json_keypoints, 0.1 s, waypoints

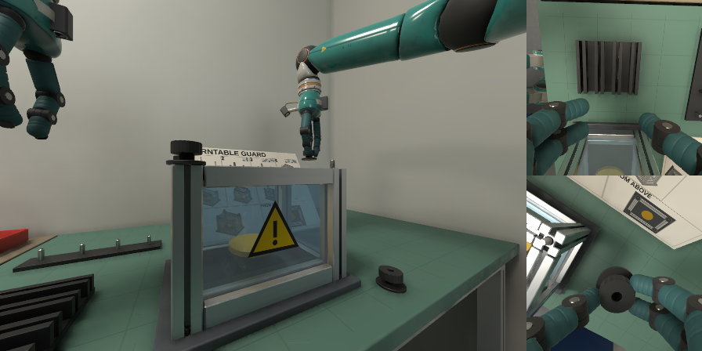R 595 -281 242, 0 0 -100, 70 -71 0, 23, tips 0 -19 145, 12 21 146, -12 19 146. L 448 172 237, 0 0 -100, 99 13 0, 43, tips 0 31 145, 12 -30 146, -12 -30 146. Base. Head -17 0. Camera 187 -27 175, 96 -30 0, -30 -96 0
{"right": {"points": [595.6, -281.5, 362.0, 580.2, -266.3, 242.0, 610.2, -296.5, 241.9], "thumb": [0.0, -19.4, 145.2], "index": [11.5, 21.5, 146.3], "middle": [-11.5, 19.2, 146.2]}, "left": {"points": [448.0, 172.2, 357.1, 479.0, 176.1, 237.0, 416.2, 167.6, 237.2], "thumb": [0.0, 30.6, 145.3], "index": [11.5, -29.9, 146.1], "middle": [-11.5, -29.8, 146.3]}, "base": [0.0, 0.0, 0.000], "head": [-0.300, 0.000]}

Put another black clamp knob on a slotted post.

{"right": {"points": [592.3, -268.9, 376.5, 580.1, -261.2, 256.5, 604.3, -276.5, 256.5], "thumb": [0.0, -6.8, 140.8], "index": [11.5, 11.0, 142.6], "middle": [-11.5, 9.5, 142.6]}, "left": {"points": [448.0, 172.2, 357.1, 478.9, 176.1, 237.0, 416.5, 167.7, 237.2], "thumb": [0.0, 31.3, 145.1], "index": [11.5, -29.2, 146.0], "middle": [-11.5, -29.1, 146.2]}, "base": [-0.1, 0.0, 0.000], "head": [-0.297, 0.000]}
